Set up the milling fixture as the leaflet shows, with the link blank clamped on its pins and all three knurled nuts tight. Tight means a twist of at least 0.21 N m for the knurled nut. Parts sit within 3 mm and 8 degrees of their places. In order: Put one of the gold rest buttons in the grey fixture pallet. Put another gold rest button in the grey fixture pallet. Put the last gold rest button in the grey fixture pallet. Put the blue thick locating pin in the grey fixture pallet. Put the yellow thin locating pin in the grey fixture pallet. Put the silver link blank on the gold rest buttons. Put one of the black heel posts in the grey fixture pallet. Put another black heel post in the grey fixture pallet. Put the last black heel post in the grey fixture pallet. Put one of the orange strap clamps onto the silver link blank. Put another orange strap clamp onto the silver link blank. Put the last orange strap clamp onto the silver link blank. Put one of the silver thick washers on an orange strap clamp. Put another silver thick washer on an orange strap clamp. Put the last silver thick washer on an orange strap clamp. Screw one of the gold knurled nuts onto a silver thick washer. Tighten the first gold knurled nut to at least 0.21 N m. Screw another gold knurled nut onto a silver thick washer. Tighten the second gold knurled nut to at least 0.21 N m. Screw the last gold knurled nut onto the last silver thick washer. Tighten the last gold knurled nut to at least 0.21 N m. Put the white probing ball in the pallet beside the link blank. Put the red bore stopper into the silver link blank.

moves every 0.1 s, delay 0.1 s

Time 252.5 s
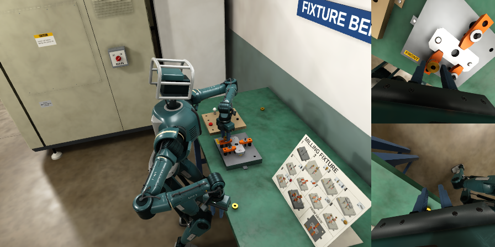C535 R513755433499600500411499545026e441712417 L537746557501600500557500418037e554696629

L500500500500500500463
hold
hold
hold
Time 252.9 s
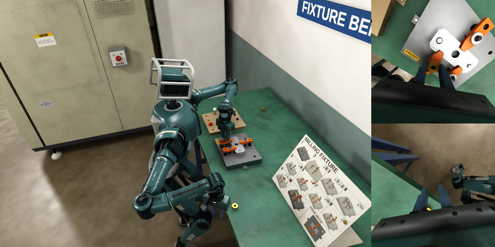C535 R513755433499600500411499545026e441712417 L537746557501600500559500419028e554696629

L500500500500504500500
L499500500501522500500
L499500500501541500500
L499500500501552501500
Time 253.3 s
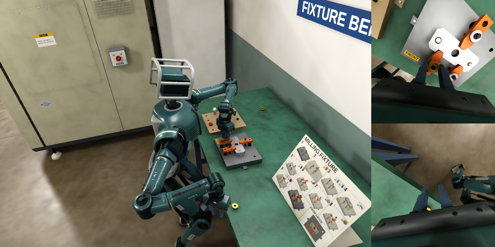C535 R513755433499600500411499545026e441712417 L537746557501600500549500413027e554696629

L500500500501555501500
L500500500501555501500
L500500500501555500500
L500500500501554500500
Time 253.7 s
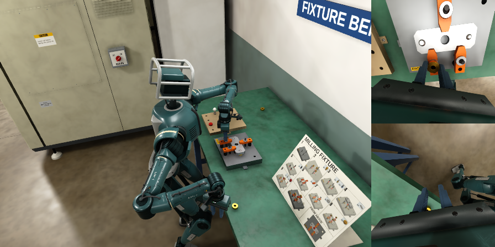C535 R513755433499600500411499545026e441712417 L537746557501600500475501403027e554699629

L500500499501554500500e501500499
L500500499501554500500
L500500499501554500500
L499500499501554500500
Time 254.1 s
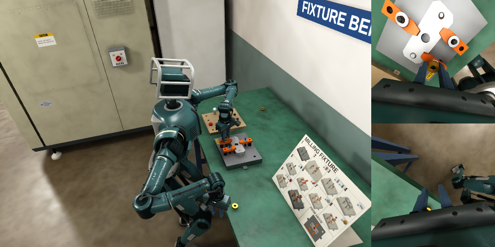C535 R513755433499600500411499545026e441711417 L537746557501600500415501448027e554699629

L499500499501554500500
L499500499500555500500
L499500499500554501500
L499500498501554501500
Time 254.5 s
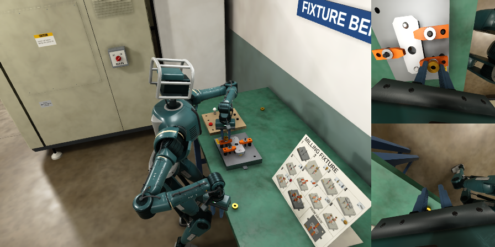C535 R513755433499600500411499545026e441711417 L537746557501600500403501523027e554701629

L499500498501554501500e501499497
L499500498500555501500
L499500498500555501500
L499500499500555501500
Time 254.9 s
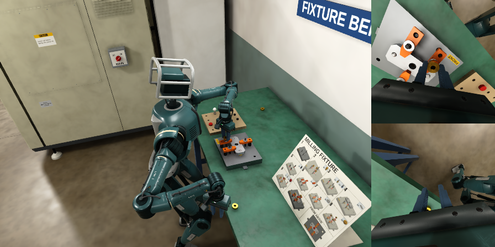C535 R513755433499600500411499545026e440711417 L537746557501600501446500584027e554701629

L498500499500554501500
L498500499500554501500
L498500500501554501500
L499500500501555501500
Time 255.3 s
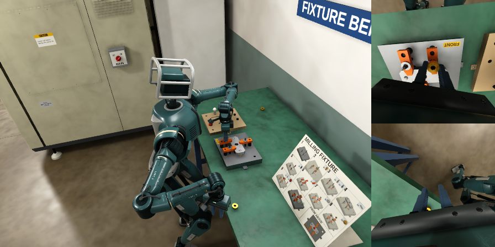C535 R513755433499600500411499545026e440711417 L537746557501600500521500598027e554703628

L499500500501555501500
L499500500501555501500e500499499
Re501502500 L499500500501554500500
L499500501501554500500
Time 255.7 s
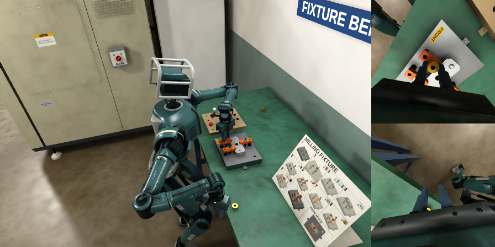C535 R513755433499600500411499545026e440710417 L537746557501600500584499554027e554704628

L499500501501551500500
L499500501500533500500
L499500501500513500500
hold
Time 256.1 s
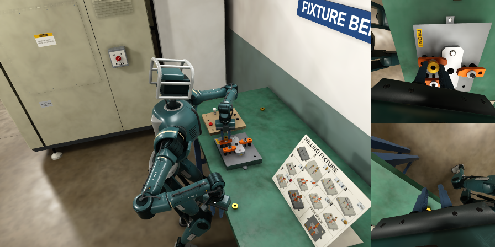C535 R513755433499600500411499545026e441712417 L537746557501600500600499491027e554705628

hold
L499500501500500500514
L499500501500500500510
hold
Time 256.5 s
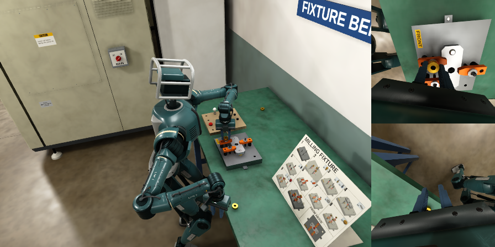C535 R513755433499600500411499545026e441712417 L537746557501600500599499489028e554705628

L501500500500499500500
L501500500500496500500
L500500500500478500500e500495499
L500500500500459500500
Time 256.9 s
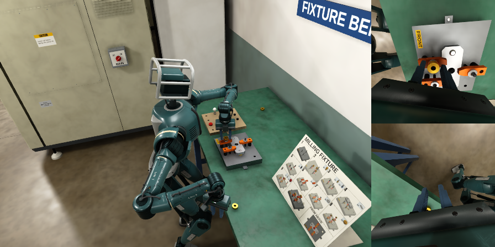C535 R513755433499600500411499545026e441712417 L537746557501600500600499491037e554705628

L500500499500448500500
L500500499500446500500
L500499500500446500500
L500499500500447500500
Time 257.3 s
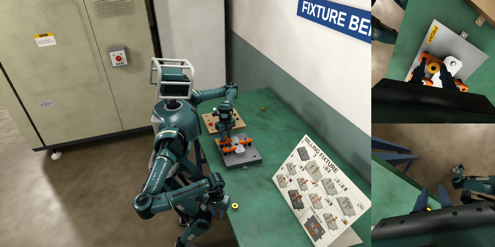C535 R513755433499600500411499545026e441711417 L537746557500600500584499554037e554704628

L500500500499445499500
L500500500500445499500e500496500
L500500500500446500500
L500500500500447500500
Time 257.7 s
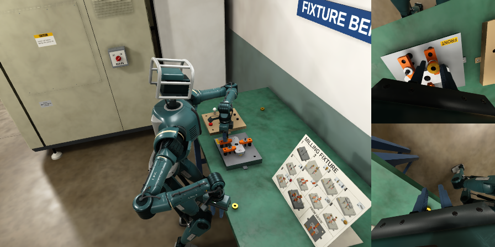C535 R513755433499600500411499545026e440711417 L537746557501600500522500598037e554703628

L500501500499446500500
L500500500500446499500e501496502
Re501504500 L500500500500446500500
L500499499500446500500
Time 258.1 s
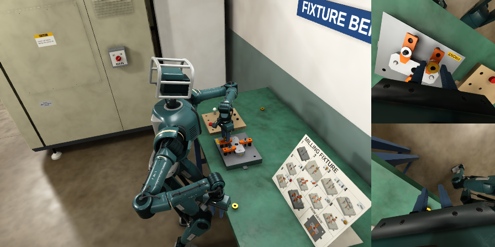C535 R513755433499600500411499545026e440711417 L537746556501600500448500585037e554702629

L500499499499446500500
L499501500500446500500
L500500500500446500500
L500500500500446500500
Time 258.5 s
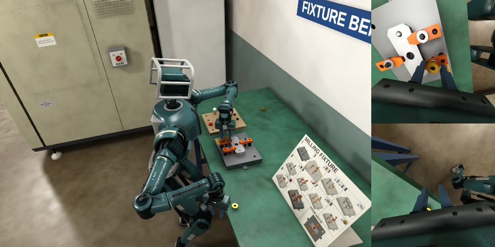C535 R513755433499600500411499545026e441712418 L537746556501600500403501525037e554700629

L500501500499447500500
L500501501500446500500
L500500500500446500500
L500499500500445499500
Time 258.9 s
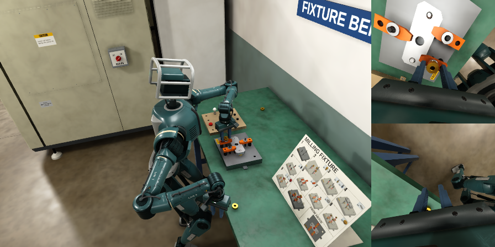C535 R513755433499600500411499545026e441712418 L537746556501600501413501451037e554700629

L500500500500446499500e500494502
L500500500499451500500
L500500500499468500500
L500500500500487500500
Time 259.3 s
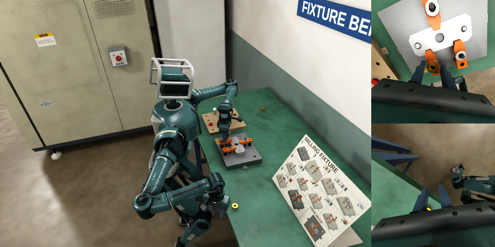C535 R513755433499600500411499545026e441711418 L537746556501600501471501404037e554698629

hold
L500500499500500500463
hold
L500500500
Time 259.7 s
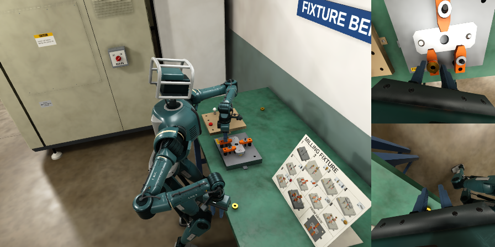C535 R513755433499600500411499545026e441712418 L537746556501600501483501401032e554698629

hold
L500500499500504500500
L500500499500522500500
L500500499500542500500
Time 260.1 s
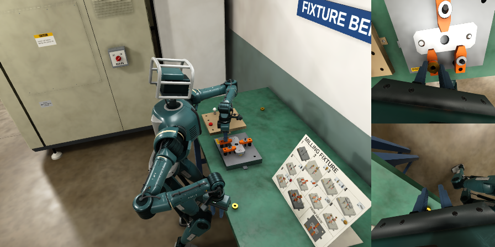C535 R513755433499600500411499545026e441712418 L537746557501600501481501402027e554698629

L500500499500553501500
L500500499501555501500
L500500499501555500500
L499500499500555500500
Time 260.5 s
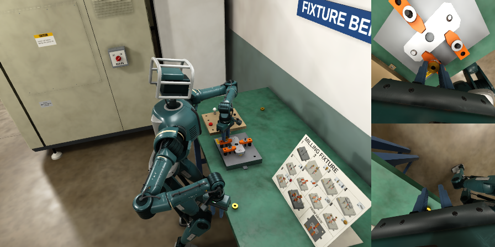C535 R513755433499600500411499545026e441712418 L537746557501600501425501434027e554700629

L499500499500555500500
L499500499500555500500e500498499
L499500499500556500500
L499500499501555500500
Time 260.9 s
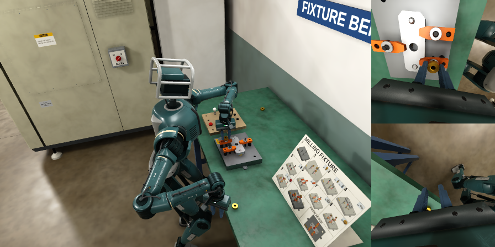C535 R513755433499600500411499545026e441712418 L537746557501600500400501506027e554701629

L499500499501555500500
L499500499501555501500
L499500499500555501500
L499500499500555501500
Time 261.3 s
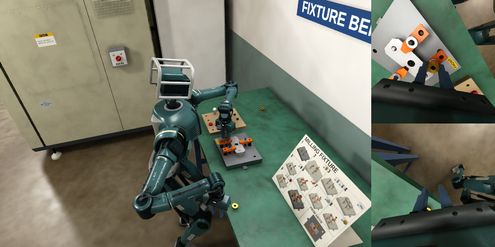C535 R513755433499600500411499545026e441712418 L537746557501600500434500575027e554701629

L499500499500556501500
L499500499501556501500
L499500500501556500500
L499499500501556500500
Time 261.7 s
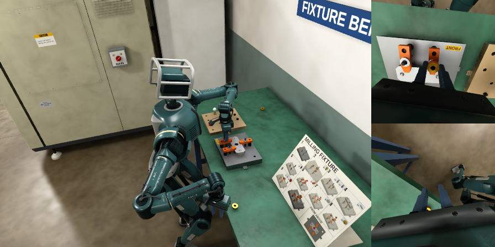C535 R513755433499600500411499545026e441712417 L537746557501600500504500600027e554703629

L499499500501556501500e500500499
L499499500501553501500
L499500499500534500500
L499500499500514500500
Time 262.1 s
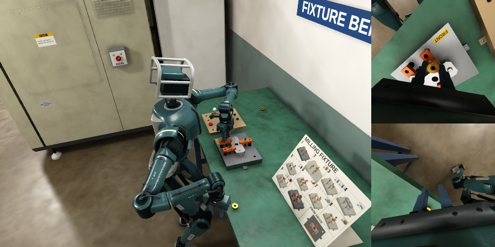C535 R513755433499600500411499545026e440710418 L537746557500600500573500569030e554703628

hold
hold
L500500499500500500515
L500500499500500500509
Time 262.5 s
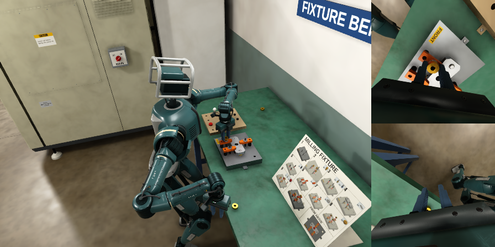C535 R513755433499600500411499545026e440711418 L537746557500600501581499559029e554704628

hold
hold
hold
hold
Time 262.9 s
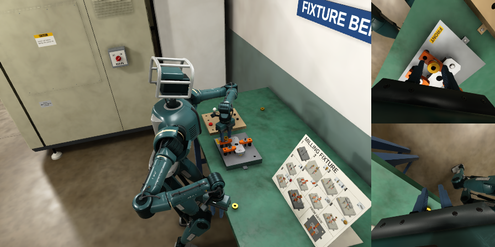C535 R513755433499600500411499545026e440711418 L537746557500600501581500559044e554704628

hold
hold
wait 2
L500500500500481500500
L500500500500464499462
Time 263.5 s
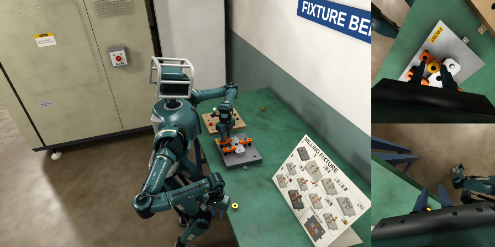C535 R513755433499600500411499545026e440711418 L537746557500600501581499559038e554704628

L500500500500472499500
L500500500500489500500
hold
L499500500500501500500
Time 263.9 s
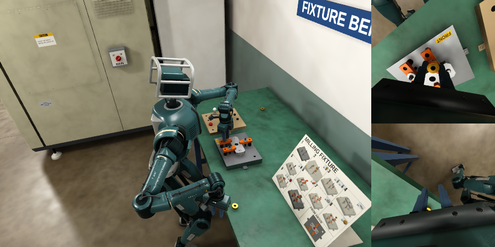C535 R513755433499600500411499545026e440711418 L537746557501600501556499583029e554704628

L499500500500505500500
L499500500500509500500
L499500500500508500500
hold
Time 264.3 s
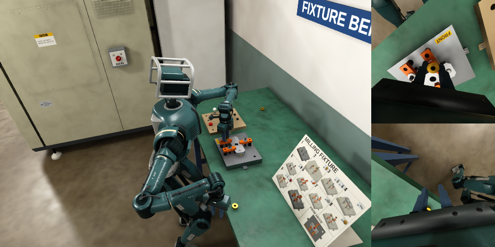C535 R513755433499600500411499545026e440711418 L537746557501600501560499580029e554704628

L500500499
hold
hold
L500500499500505500500
L500500499500508500500
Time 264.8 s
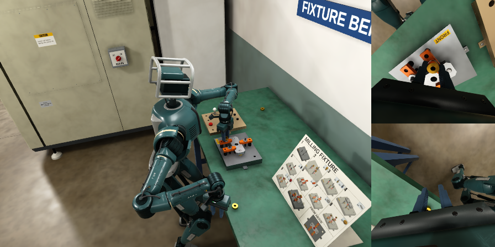C535 R513755433499600500411499545026e440711418 L537746557501600501563499578029e554704628

hold
L500500499500503500500
hold
hold
